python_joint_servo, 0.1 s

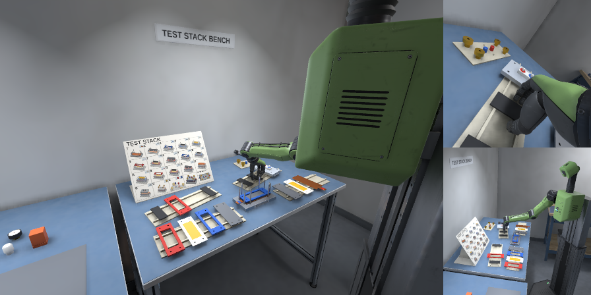R joints 10 38 65 -84 98, 386 -575 25, 0 -1 -100, -31 -95 1, 46, tips 15 16 124, 24 77 125, 6 78 125, -10 40 66. Torso joints 829. Base. Camera 92 448 559, 43 -84 -32, -89 -45 1
arm.servo_j([0.173, 0.660, 1.130, -1.460, 1.716])
arm.gripper.move(0.046)
arm.move_thumb(0.015, 0.016, 0.124)
arm.move_index(0.024, 0.077, 0.125)
arm.move_middle(0.006, 0.078, 0.125)
arm.move_ring(-0.010, 0.040, 0.066)
torso.move(0.829)
base.move(0.000, 0.000, 0.000)

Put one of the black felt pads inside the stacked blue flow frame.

arm.gripper.move(0.037)
arm.move_thumb(0.015, 0.024, 0.124)
arm.move_index(0.024, 0.069, 0.125)
arm.move_middle(0.006, 0.070, 0.125)
arm.move_ring(-0.010, 0.040, 0.067)
